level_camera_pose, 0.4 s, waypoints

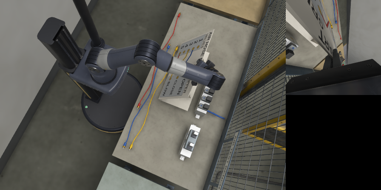R 274 1166 519, -13 68 72, -80 -51 33, 3. Base. Camera 2292, -2 96 28, 100 3 0
R568791380487568572420449533003 B500500500

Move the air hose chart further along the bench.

R569792381487568572420449533000 B512590500
